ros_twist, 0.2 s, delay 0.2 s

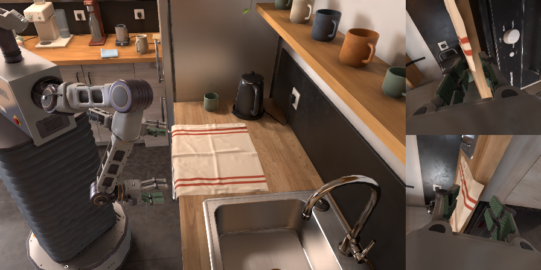R 150 -644 13, 80 -52 -29, -23 16 -96, 65. L 460 -339 2, 69 -69 -22, -16 16 -98, 34. Camera -359 -1255 898, 62 49 -61, 63 -78 1

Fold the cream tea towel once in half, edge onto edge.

right_twist: {linear: {x: 0.036, y: -0.030, z: -0.042}, angular: {x: -0.18, y: -0.25, z: -0.33}}
right_gripper: {position: 0.048}
left_twist: {linear: {x: 0.022, y: -0.012, z: -0.005}, angular: {x: 0.00, y: 0.00, z: 0.00}}
left_gripper: {position: 0.034}
